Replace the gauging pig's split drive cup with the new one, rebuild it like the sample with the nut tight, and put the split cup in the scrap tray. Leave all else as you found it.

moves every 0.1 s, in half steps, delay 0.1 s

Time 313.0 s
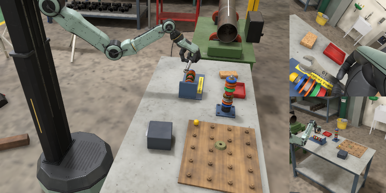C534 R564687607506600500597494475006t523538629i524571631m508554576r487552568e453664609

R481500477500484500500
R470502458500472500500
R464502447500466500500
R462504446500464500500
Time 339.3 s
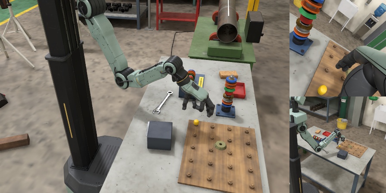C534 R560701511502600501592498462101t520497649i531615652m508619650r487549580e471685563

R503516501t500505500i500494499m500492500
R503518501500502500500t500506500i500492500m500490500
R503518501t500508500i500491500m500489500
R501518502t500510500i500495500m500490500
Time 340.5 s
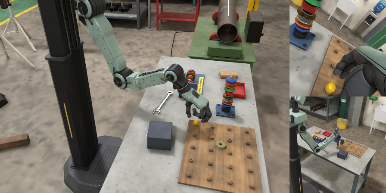C534 R561713512502600501591499459050t520521649i531589650m508591650r487549580e469687566

Rt500504500
Rt499500500m501500500
R501502502t500504499i500497499m500499499r500500499
R501514502t500502500i500500499m500499500r500499500
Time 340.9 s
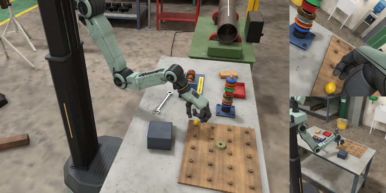C534 R561713512502600501591499459045t519523649i531587650m509588650r487549580e469687566

R500528500t500504500i500499500
R500532500t500506499i500498500m499497500r500500498
R500528500t499500500i500501500m499500500r500501500
R500516500t500498500m500501500r500500501
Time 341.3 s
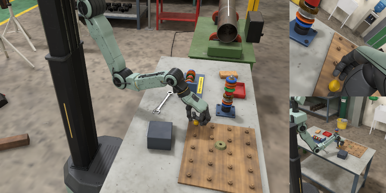C534 R561718512502600501591499459037t520529648i531584650m508585649r487548578e467688567

R500506500
hold
Rt500501500i500499500m500499500
Rt500504500i500496500m500496500
hold
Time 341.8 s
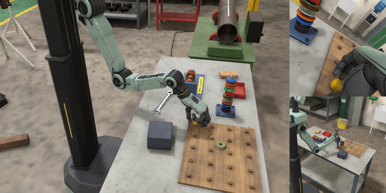C534 R561720512502600501591499459042t519526648i531587650m508587650r487548580e467688568

Rt500504500i500496500m500496500
Rt500503500i500496500m500496500
Rt500503500m500496500
Rt500503500i500496500m500496500
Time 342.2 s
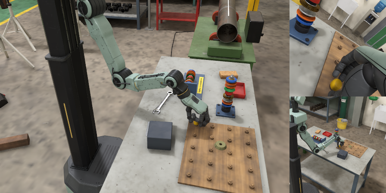C534 R561720512502600501591499459032t520530648i531581650m508582650r487548580e467688568

Rt500503500i500496500m500496500
Rt500503500m500496500
Rt500504500i500496500m500496500
Rt500504500i500496500m500496500
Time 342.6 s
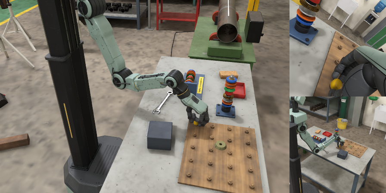C534 R561720512502600501591499459023t520534648i531576650m508576650r487548580e467688568

Rt500501500m500495500
Ri500501500m500499500
Rt500505499i500499500m500499499r500500499
Rt500510497i499497499m500498498r500500497
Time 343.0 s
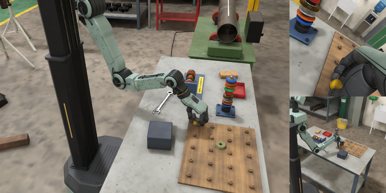C534 R561720512502600501591499459021t520534649i531574650m508574650r487548580e467688568

R500494500t500509498r500500496
R500488500m500495498r500500496
R500486500r500500496
R500488500r500500497
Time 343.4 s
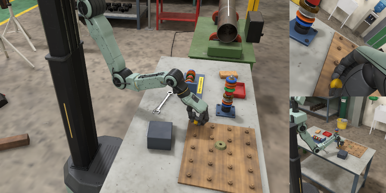C534 R561718512502600501591499459019t520537648i530574650m509574649r487548575e467688567

R500492500t501508498r500500497
R500496500r500501497
Rt501509498i500496499r500501497
Rr500501497
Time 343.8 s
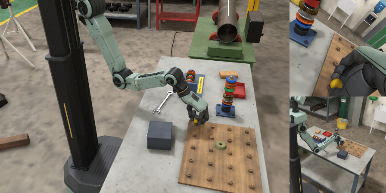C534 R561717512502600501591499459018t520537648i530574650m509574649r487549571e468688567

R500496500
R501480502r500501498
R506460504t501509498r500502499
R520440514500496500500t501510498r500502499
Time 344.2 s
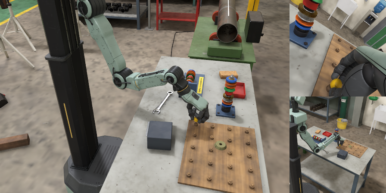C534 R562714512502600501591498459018t520537648i531574650m509574649r487550568e468687567

R531426523500494500500
R539418526500492500500m499494498
R544416529503492501500t501510497i499495499
R544416529503492501500
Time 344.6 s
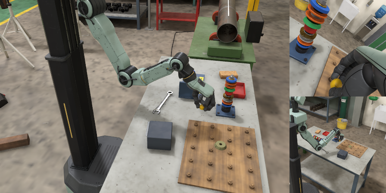C534 R569697517502600501593498463018t520537649i531574650m508574649r487552568e476683564

R544418529502492499500
R544418527502492499500
R544418529500490500500
R547426532500492500500
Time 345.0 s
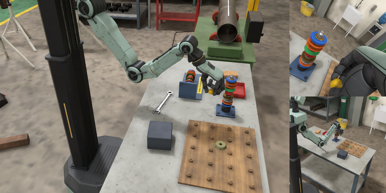C534 R579678524502600502595499469018t520537648i531573650m508574649r487552568e488674561

R554440538502494499500
R561456542502496499500
R567470544500496500500
R567484544
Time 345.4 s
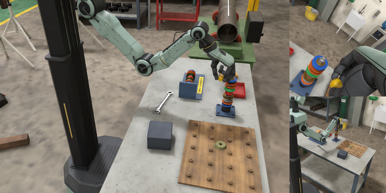C534 R591666532502600503596499473018t520537648i531573650m508574649r487552568e500664561

R565496545
R556500538
R542502528
R522502515
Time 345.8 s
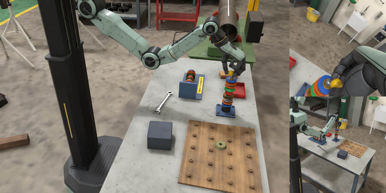C534 R605665541501600502597500474018t520537648i531573650m508574649r487552568e508657566

hold
hold
hold
R498508501t500512497i499494498m500494498
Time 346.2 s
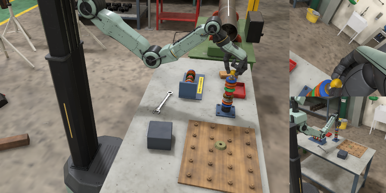C534 R606666542502600502597499474018t520537648i531573650m508574649r487552568e510656567

R498518501t501517495i498492497m500492497
R498522501t501518495
R500518500i499491497m500491496
R500510500
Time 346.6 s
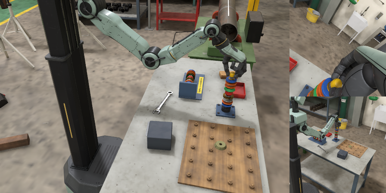C534 R606669543502600502597499474017t520538648i530573649m508574649r487552568e508658568

Rm499491497
R500502500
R500496500
R500494500
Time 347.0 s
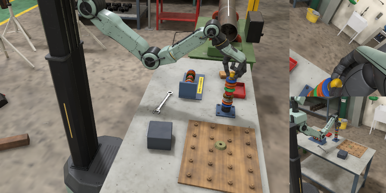C534 R606669543502600502597499474016t520538648i531573649m507573650r487552568e508658568

R500492500
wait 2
R499496498
R499498498t500514496i498494498m500493497
Rt500505499i499498499m500498499
Rt500499500i500501500m500501500
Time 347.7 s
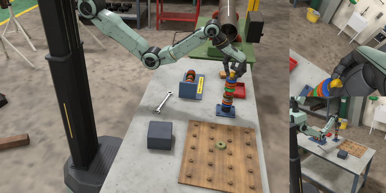C534 R606669543502600502597499474017t520537649i531573649m507573650r487552568e508658568

hold
Ri500501500m500501500
Rt500500499i500501500m500501500
Rt500498500i500503500m500503500
Rt500493500i500507500m500507500r500499503
Rt500490500i500510500m500510500r500498507
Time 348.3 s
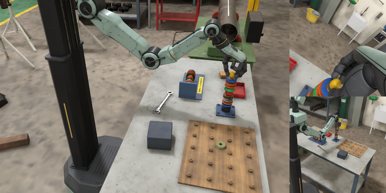C534 R606669542502600502597499474022t520535648i531576650m507576650r487552568e508658567

Ri500509500m500508500r500497508
Rt499496500r500498507
Ri499502500m501502500r500499505
hold
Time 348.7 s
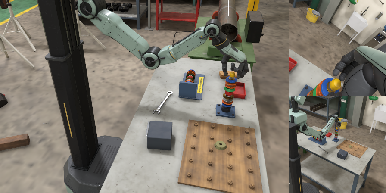C534 R606669542502600502597499474042t520525648i531586650m508586650r487548576e508658567

Rr500500502
hold
hold
R500484500
R500466500
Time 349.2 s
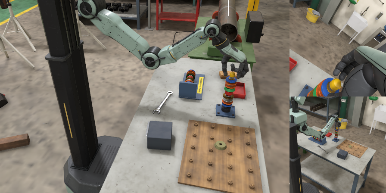C534 R606669542502600502597499474043t519525649i530587650m508587650r487548580e508658567

R500460500
R498466501
R498478501
hold
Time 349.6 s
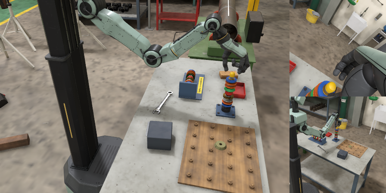C534 R606660542502600502597498474043t519525649i530587650m508587650r487548580e511654567

R500500500
hold
hold
Rt500496501i499506502m499495497
Rt500485502i497518503m498479484
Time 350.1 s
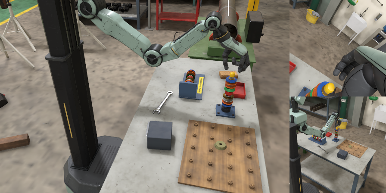C534 R606660542502600502597499474043t519525649i530587650m508587650r487548580e511653567

Rt500473501i493526501m498469463
Rt500469498i491529497m500473453
Rt501476497i493520496m501488464
Rm501497478
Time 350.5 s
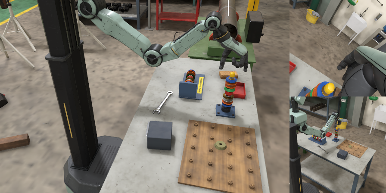C534 R606660542502600502597499474072t519495649i522619650m507553605r487548580e511653567

hold
Rt500499500m500500494
R499500496i499501500
R492500477
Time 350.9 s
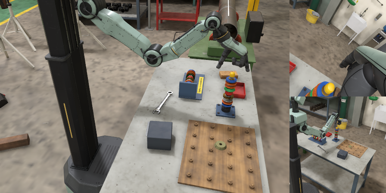C534 R606660542502600502597499474083t520486647i520625649m507553590r487548580e511653566

R486502454t500502500i500499500
R477510428
R470520409500502500500t500504501i500498500
R469534405500504500500i499500500
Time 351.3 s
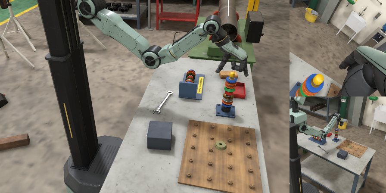C534 R602662530502600502596499474079t520488647i520619650m507553590r487548580e509654561

R471546411499504498500t500507502i500496501m500500498r500500498
R475554422499506498500t500502500i500501499m501500500r500501500
R476560432499506498500t500503500i500497499r500500501
R478564438499506498500t500504499i500496499m500500501r500500501
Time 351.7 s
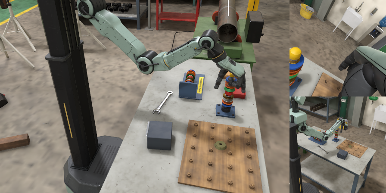C534 R596672511503600502595498470071t520494649i520616651m508553589r487549579e503656553

R479562442499506496500t500505500
R479560442499506496500t500507500i500495500
R481560441497506499500t500508500i500494500
R481560441497508499500t500511500i500492500
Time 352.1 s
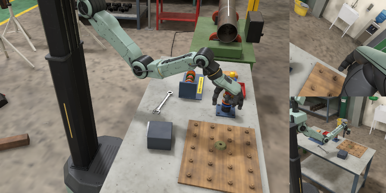C534 R591686498504600502594496466062t520501649i520610650m508553589r487548580e496661549

R479562442499508498500t500510498i500490496
R479564442499506498500t500510492i500490490
R481564439497506497500t501511484i501490485
R482570443497506497500t502510485i501494491
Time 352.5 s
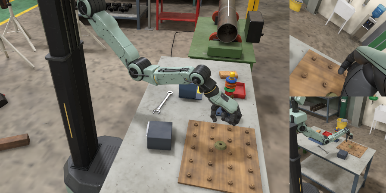C534 R587702483505600501592495461037t521517641i520594640m508553589r487548580e491662543

R482574449499506498500t500505499i500496498m500500499r500500499
R487566464t500502497i501497494m500500501r500500501
R492552477t500501496i501498494m500500501r500500501
R497528491
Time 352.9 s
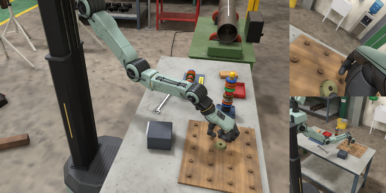C534 R584716475506600501591495459029t521523635i521589633m508553590r487548580e490660540

Rt501500497
Rt500500498r500500499
R501500502
hold
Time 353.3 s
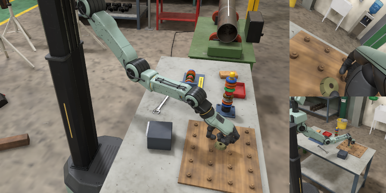C534 R584718474506600501591495459029t522523629i522590631m508553590r487548580e489660540

hold
R502516499m500500499
R504530499
R504532499
R502526499
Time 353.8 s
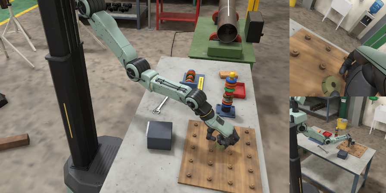C534 R584722474506600501591495459029t522523629i522590631m508553589r487548579e490659539

R501516502
hold
R500500500
Rt500501500i500499500
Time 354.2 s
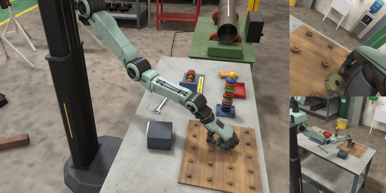C534 R584725474506600500591494459029t522523629i522590631m508553589r487548579e490659539

Rt501504500i501496500
hold
R498500501t501505500i501495500
Rt500501500i500495500
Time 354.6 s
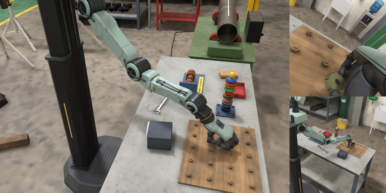C534 R584725474506600500591494459024t522526629i523586631m508553589r487548579e490659539

Rt500501499i500497499
Rt500502498i500497498m500500497r500500497
Rt500505498i500496498m500500496
Rr500500496
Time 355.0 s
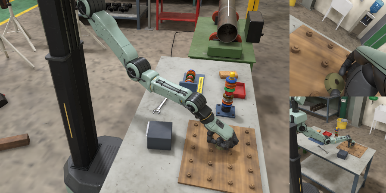C534 R584725474506600500591494459022t522527628i522585630m508553587r487548577e490659539

Rt500504500m500500497r500501497
Rm500500497
R500496500r500501498
R502492499
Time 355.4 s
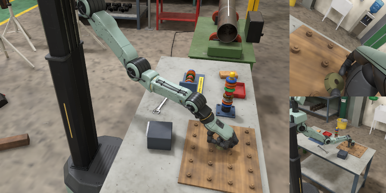C534 R584725474506600501591495459022t522528629i522584630m508553583r487549574e490659539

R502486499t501505499i501495499m500500498r500500498
R500484500
Rt500506498i501494498m500500497r500501498
Rt500507498i501493498r500501498
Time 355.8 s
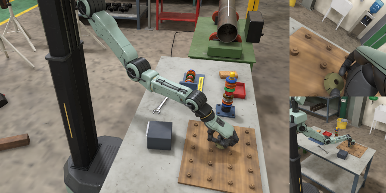C534 R584722474506600500591494459022t523528629i523584631m508553581r487550572e490659539

Rt500508498i501492498m500501497r500501498
hold
R501496502t501509497i502491497m500501498r500501498
R499478504
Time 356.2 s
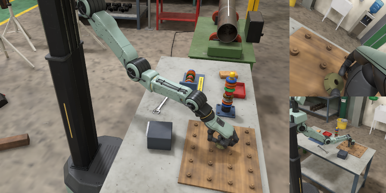C534 R584722474506600500591495459022t522528629i522584631m508554578r487551570e490659539

R498458511500498500500
R495442529500492500500m500500498r500500499
R491436546500488500500
R488436562500484500500
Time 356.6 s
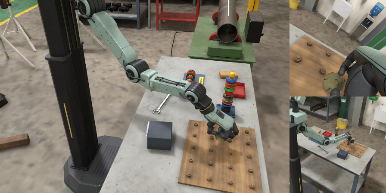C534 R583712478507600500592494462022t522528629i523584631m508554576r487551568e489662541

R486436575501480502500
R488442585501478502500
R490452593503478501500
R490460599503478501500
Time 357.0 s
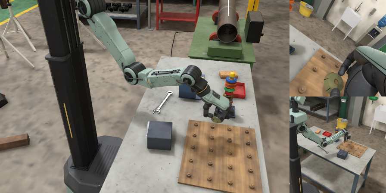C534 R580698497507600500597493478022t522528629i523584631m508554576r487551568e485671550

R491464601503476501500
R493468600503476501500
R492470598503476503500
R495468599503476503500
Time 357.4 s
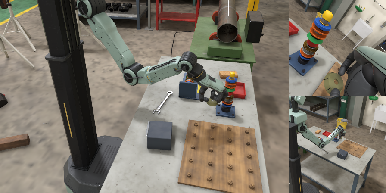C534 R578691517507600501599493493022t522528629i523584631m508554576r487551568e484675556

R499468600503476501500
R506468600501474502500
R516468598501474502500
R526470599503474501500
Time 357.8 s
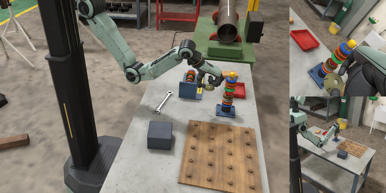C534 R578684538506600502599494511022t522528629i523584631m508554576r487551568e485677563

R535472598503476501500
R544474595503476501500
R551476590503476501500
R558478586502476499500
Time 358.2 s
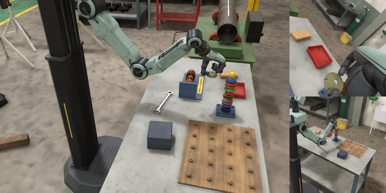C534 R587678559504600504595495529022t522528629i523584631m508554576r487551568e493673568

R562480580500476500500
R569482575500478500500
R578484570501480497500
R580486559501480497500
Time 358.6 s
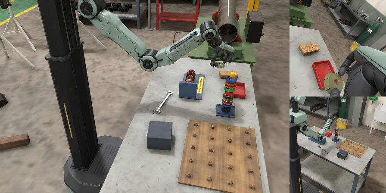C534 R601674577503600505589495546022t522528629i523584631m508554576r487551568e505664574

R580490546501482497500
R578492534501486497500
R567494523501492497500
R558496515501494496500
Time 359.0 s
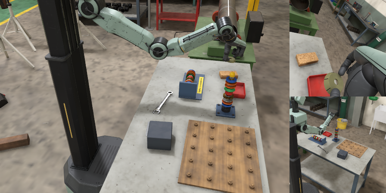C534 R620672587501600506582496557022t522528629i523584631m508554576r487551568e520645578

R555498512501494496500
R550498510499494498500
R542498506499496498500
R537500504501496496500
